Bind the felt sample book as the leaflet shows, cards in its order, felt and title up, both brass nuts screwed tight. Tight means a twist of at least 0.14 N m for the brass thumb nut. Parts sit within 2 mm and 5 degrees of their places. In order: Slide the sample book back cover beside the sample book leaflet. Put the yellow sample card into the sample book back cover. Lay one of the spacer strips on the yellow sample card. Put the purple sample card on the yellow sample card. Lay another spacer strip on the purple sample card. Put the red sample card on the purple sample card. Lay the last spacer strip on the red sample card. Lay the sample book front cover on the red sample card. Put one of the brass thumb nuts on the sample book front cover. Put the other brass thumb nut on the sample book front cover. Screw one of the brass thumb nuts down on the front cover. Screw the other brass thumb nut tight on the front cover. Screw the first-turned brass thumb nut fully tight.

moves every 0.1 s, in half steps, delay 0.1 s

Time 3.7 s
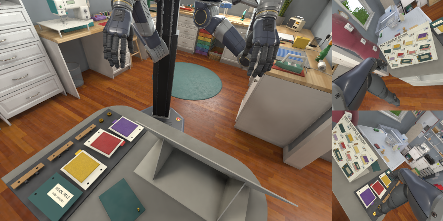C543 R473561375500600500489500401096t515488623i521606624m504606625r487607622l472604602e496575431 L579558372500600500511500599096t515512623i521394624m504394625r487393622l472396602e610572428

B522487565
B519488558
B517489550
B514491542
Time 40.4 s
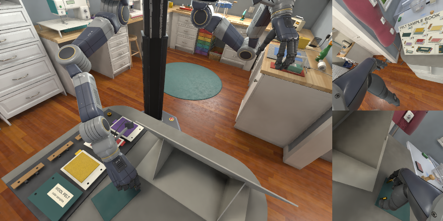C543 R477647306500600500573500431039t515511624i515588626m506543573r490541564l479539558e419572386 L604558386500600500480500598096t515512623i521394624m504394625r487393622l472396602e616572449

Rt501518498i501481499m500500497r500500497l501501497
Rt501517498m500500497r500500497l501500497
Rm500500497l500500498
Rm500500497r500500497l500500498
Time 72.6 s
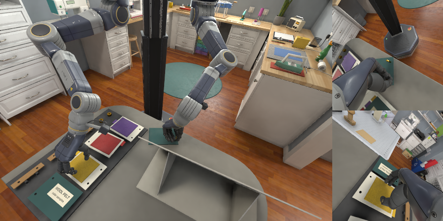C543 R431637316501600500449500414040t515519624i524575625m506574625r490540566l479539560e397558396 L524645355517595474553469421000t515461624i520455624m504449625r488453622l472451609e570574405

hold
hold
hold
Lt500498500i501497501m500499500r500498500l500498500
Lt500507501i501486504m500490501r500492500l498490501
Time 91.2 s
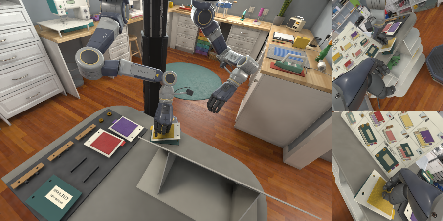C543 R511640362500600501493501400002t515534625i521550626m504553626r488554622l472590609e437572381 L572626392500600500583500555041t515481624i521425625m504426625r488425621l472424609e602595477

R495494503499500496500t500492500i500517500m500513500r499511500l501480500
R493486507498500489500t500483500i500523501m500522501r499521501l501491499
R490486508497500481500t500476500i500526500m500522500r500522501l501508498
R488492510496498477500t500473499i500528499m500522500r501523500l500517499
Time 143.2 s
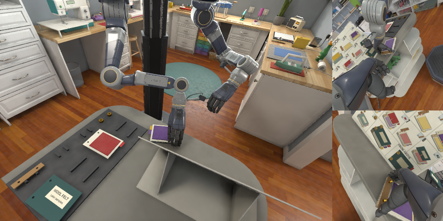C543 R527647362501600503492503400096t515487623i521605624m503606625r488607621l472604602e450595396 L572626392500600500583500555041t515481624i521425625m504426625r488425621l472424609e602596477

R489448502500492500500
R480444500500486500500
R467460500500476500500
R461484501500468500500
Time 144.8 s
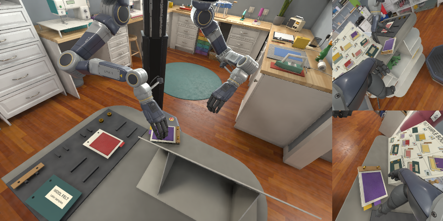C543 R498634361498600501574502432096t515487623i521605624m503606625r487607621l472604602e404581403 L572626392500600500583500555041t515481624i521425625m504426625r488425621l472424609e602596477

R458498496500464498500
R458500494500464500500
R461498493500464500500
R462498495500464500500
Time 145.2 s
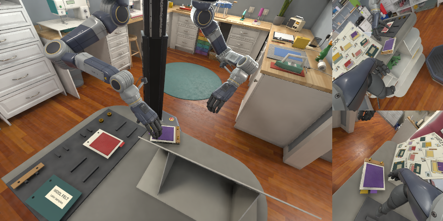C543 R489634359498600501589502455096t515487623i521605624m503606625r487607621l472604602e396572403 L572626392500600500583500555041t515481624i521425625m504426625r488425621l472424609e602596477

R462500495500464500500
R461500493500464500500
R461500493500462500500
R461502493500462500500e500498500
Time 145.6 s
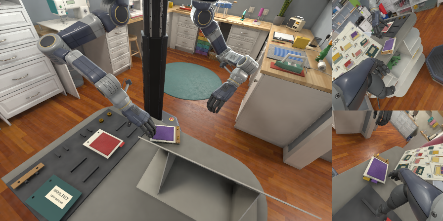C543 R481634357498600500598502480096t515487623i521605624m503606625r487607621l472604602e394570405 L572626392500600500583500555041t515481624i521425625m504426625r488425621l472424609e602596477

R463502493500462500500e503498496
R463500493500462500500e505500493
R463498493500464500500e508500489
R461500491500464500500e509496485
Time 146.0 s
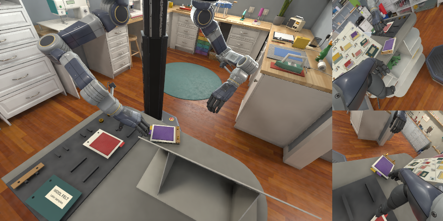C543 R472634355498600500600502508096t515487623i521605624m503606625r487607621l472604602e395570404 L572626392500600500583500555041t515481624i521425625m504426625r488425621l472424609e602596477

R459500490500464500500e512494482
R459498490500464500500e514492480
R461500491500462500500e516492479
R461502493500462500500e519492477
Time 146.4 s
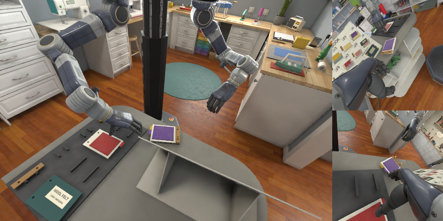C543 R464634353499600499594501535096t515487623i521605624m503606625r487607621l472604602e397569401 L572626392500600500583500555041t515481624i521425625m504426625r488425621l472424609e602596477

R461502491500464500500e519490475
R461500489500464500500
R463500489500464500500
R461500489500464502500
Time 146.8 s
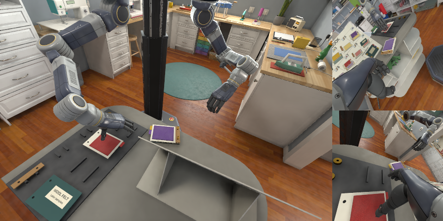C543 R457635351500600499582500557096t515487623i521605624m503606625r487607621l472604602e400567397 L572626392500600500583500555041t515481624i521425625m504426625r488425621l472424609e602596477

R461500489500464502500
R461500489502464500500
R461502489500464500500
R463506491500464502500e525486476
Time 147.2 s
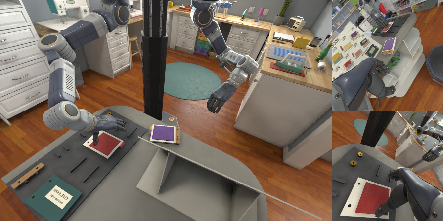C543 R447635347500600500561500579096t515487623i521605624m503606625r487607621l472604602e406564391 L572626392500600500583500555041t515481624i521425625m504426625r488425621l472424609e602596477

R471516494500472502500e526492479
R480524496500482500500
R490520500500492500500
R498512502
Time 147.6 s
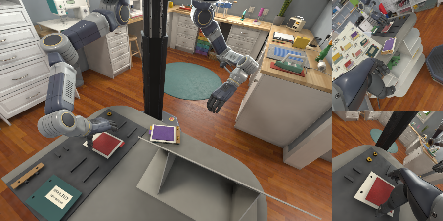C543 R442638346500600500546500589096t515487623i521605624m503606625r487607621l472604602e410564388 L572626392500600500583500555041t515481624i521425625m504426625r488425621l472424609e602595477

R500504502
hold
R500500502
hold
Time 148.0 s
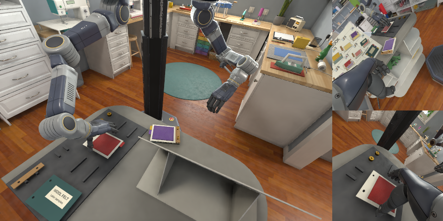C543 R441640346500600500546500589096t515487623i521605624m503606625r487607621l472604602e411565388 L572626392500600500583500555041t515481624i521425625m504426625r488425621l472424609e602595477

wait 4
R502498502
hold
R502498502
hold
hold
R502504502
R504512501
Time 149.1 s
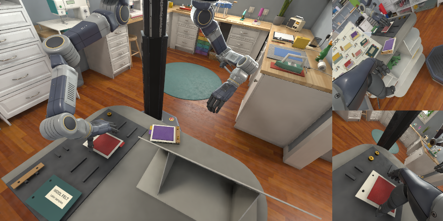C543 R442640346500600500546500589096t515487623i521605624m503606625r487607621l472604602e411565388 L572626392500600500583500555041t515481624i521425625m504426625r488425621l472424609e602595477

R504520501
R502524502
R500522502
R500514500
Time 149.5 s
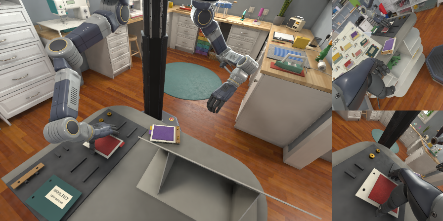C543 R443646346500600500546500589096t515487623i521605624m503606625r487607621l472604602e413567387 L572626392500600500583500555041t515481624i521425625m504426625r488425621l472424609e602595477

hold
R502500502
hold
hold
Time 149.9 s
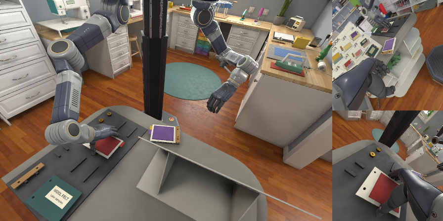C543 R443646345500600500546500589096t515487623i521605624m503606625r487607621l472604602e414568387 L572626392500600500583500555041t515481624i521425625m504426625r488425621l472424609e602595477

Rt500504501i500492501m501496500r500495500l500497502
Rt500505501i500490501m501495500r500494500
Rt500505501i500494501m500495500r500494500l500497502
Rt500504501i500499501m500495500r500494500l500496502
Rm500495500r500499500
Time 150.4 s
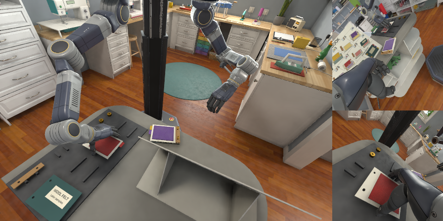C543 R443646345500600500546500589096t515488623i521600624m504601625r488601621l472601604e414568387 L572626392500600500583500555041t515481624i521425625m504426625r488425621l472424609e602595477

Rt500507502i500496501m500499500r500499500l500495502
Rt500512503i500493501r500498501
Rt499514503i500493501m500499500
hold
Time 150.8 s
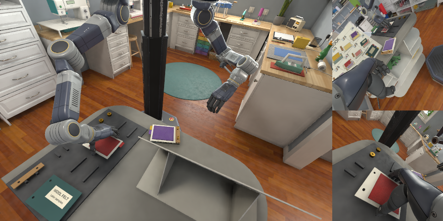C543 R443646345500600500546500589096t515489623i521600625m504601625r487600621l473592608e414568387 L572626392500600500583500555041t515481624i521425625m504426625r488425621l472424609e602595477

Rr500498500
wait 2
R499498504
hold
R498494502
R498488502
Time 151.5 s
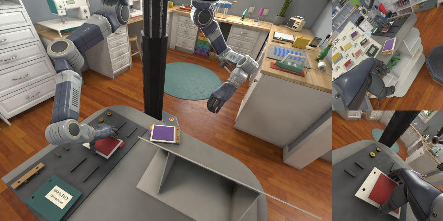C543 R443646346500600500546500589096t515489623i521600625m504601625r487601621l473591608e414568387 L572626392500600500583500555041t515481624i521425625m504426625r488425621l472424609e602595477

R500480502
R500474502
R500474502
R501478504
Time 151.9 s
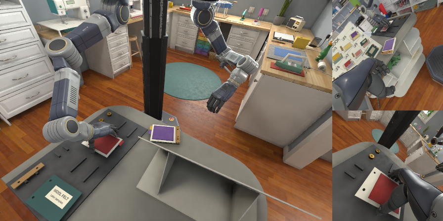C543 R442642346500600500546500589096t515489623i521600625m504601625r487601621l473591608e411566388 L572626392500600500583500555041t515481624i521425625m504426625r488425621l472424609e602595477

Re497488495
R500494502
Rt501512502r500497501
hold
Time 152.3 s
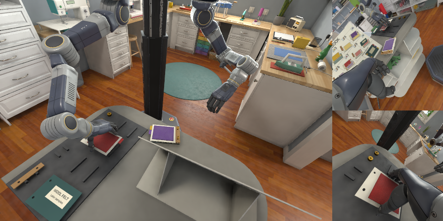C543 R442640346500600500546500589096t515489623i521600625m504601625r487601621l473591608e410564388 L572626392500600500583500555041t515481624i521425625m504426625r488425621l472424609e602596477

hold
R503498505500504500500
R509498506500512500500
R519498506500522500500t499511503m500497501r501498500
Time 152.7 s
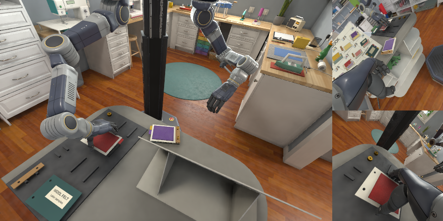C543 R443640346500600500548500588096t516490623i521600625m504601625r487601622l473591608e410564388 L572626392500600500583500555041t515481624i521425625m504426625r488425621l472424609e602596477

R525498507500530500500
R529496509500534500500
R531494510500536500500
R533494510500536498500
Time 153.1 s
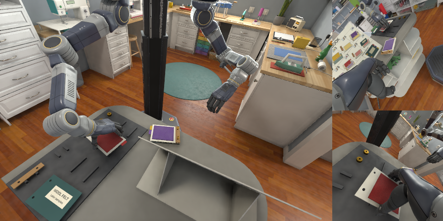C543 R449639347499600500566500575096t515489623i521600625m504600626r488601621l473591608e405567392 L572626392500600500583500555041t515481624i521425625m504426625r488425621l472424609e602596477

R533496510498536498500e477508522
R531496510498536500500
R529496508500538500500
R531498508500536498500
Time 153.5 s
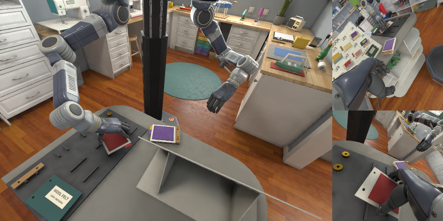C543 R456639349499600500584501554096t515489623i521600625m504600626r488601621l473592608e401569397 L572626392500600500583500555041t515481624i521425625m504426625r488425621l472424609e602596477

R531498508500536500500
R531498510500536500500e482506521
R530498512498536500500
R531496510498536500500
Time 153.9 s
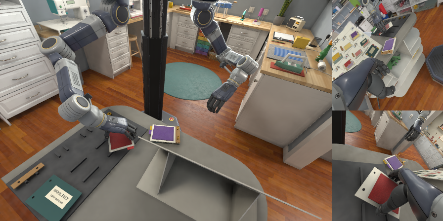C543 R462639350500600500596500528096t515489623i521600625m504600626r488601621l473592608e397571402 L572626392500600500583500555041t515481624i521425625m504426625r488425621l472424609e603596477

R531496510500536500500
R531498510500536498500
R531498508500536498500e489500514
R531498510500536500500
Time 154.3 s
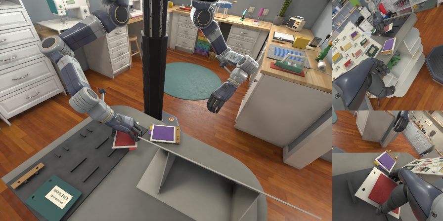C543 R469638352500600500600500501096t515489623i521600625m504600626r488601621l473592608e394572406 L572626392500600500583500555041t515481624i521425625m504426625r488425621l472424609e603596477

R531498510500536500500
R533498510498536500500
R531498510498538500500
R531496510500538500500e500486492
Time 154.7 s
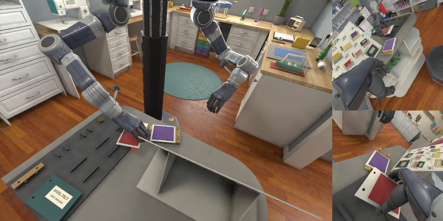C543 R476638354500600500597500474096t515489623i521600625m504600626r488601621l473592608e393571407 L572626392500600500583500555041t515481624i521425625m504426625r488425621l472424609e603596477

R530496512500536500500e504488489
R532498512500536500500t499511502m500498500r499497501e508502491
R532498512500536498500e513520496
R533496510500536498500e518534501
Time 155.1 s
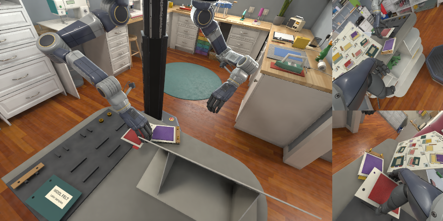C543 R482638356499600500588501452096t515489623i521600625m504600626r488601621l473592608e393570406 L572626392500600500583500555041t515481624i521425625m504426625r488425621l472424609e602596477

R531494508500538500500e524544504
R531496508500538500500r500498500e531550506
R531498510498536500500e536552505
R531498510498536500500
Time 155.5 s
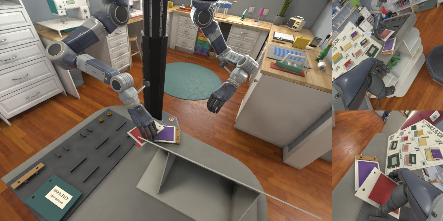C543 R490637358500600500569500427096t515489623i521600625m504600626r487600622l473592608e400582407 L572626392500600500583500555041t515481624i521425625m504426625r488425621l472424609e602596477

R531498508500538500500
R531496508500538500500
R531498508500536500500
R531498510500536502500
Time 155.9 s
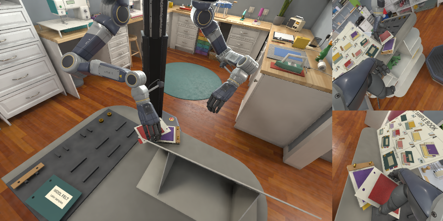C543 R496637359500600500549500413096t515489623i521600625m504600626r487601621l473593608e408590407 L572626392500600500583500555041t515481624i521425625m504426625r488425621l472424609e602596477

R529498509500536502500
R529498509500536500500e558520484
R529498509498536500500
R531498510498536500500
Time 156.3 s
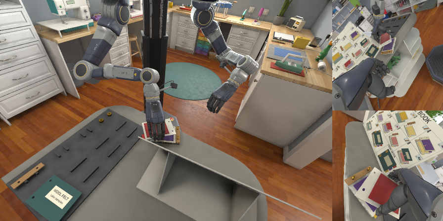C543 R503636361500600500520500402096t515489623i521600625m504600626r487601621l472593608e423597405 L572626392500600500583500555041t515481624i521425625m504426625r488425621l472424609e602596477

R531500510500534500500
R525510509500528500500
R517516507500522500500
R509514504
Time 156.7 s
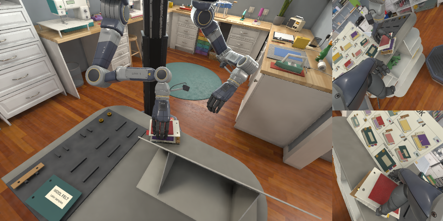C543 R510638363500600500496500400096t515489623i521600625m504600626r487601621l472593608e434600403 L572626392500600500583500555041t515481624i521425625m504426625r488425621l472424609e602596477

R502510500
R498504500r501497501
R498502502
R500500502
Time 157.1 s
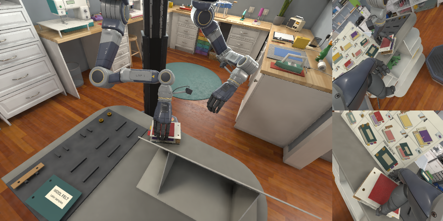C543 R510640363500600500493500400096t515489623i521600625m504600626r487601622l472593608e435600403 L572626392500600500583500555041t515481624i521425625m504426625r488425621l472424609e602596477

Rr501498500
hold
hold
hold
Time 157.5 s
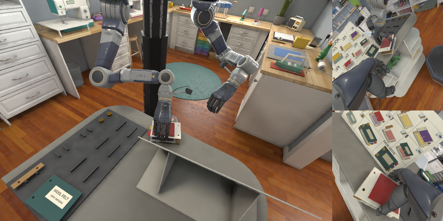C543 R511640363500600500493500400096t515489623i521600625m504600626r488601621l472593608e435600403 L572626392500600500583500555041t515481624i521425625m504426625r488425621l472424609e602596477

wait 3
R496502499
R496504497502502500500
R498506500
R500508502502500500500
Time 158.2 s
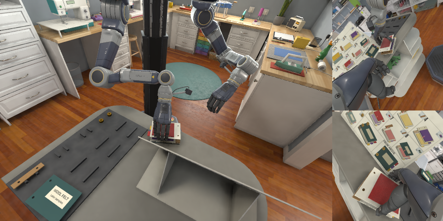C543 R510641363500600501493501400096t515489623i521600625m504600626r488601621l472593608e435600403 L572626392500600500583500555041t515481624i521425625m504426625r488425621l472424609e602596477

R500508502e498496498
R500506500e499496496
R498504500r499497501
hold
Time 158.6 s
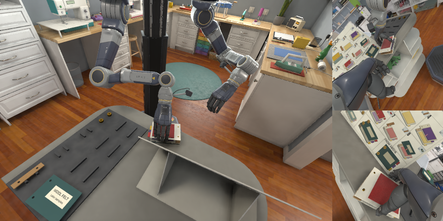C543 R511643362500600502493502400096t515489623i521600625m504600626r488601621l472593608e435600403 L572626392500600500583500555041t515481624i521425625m504426625r488425621l472424609e602596477

hold
Rr500498500
hold
hold
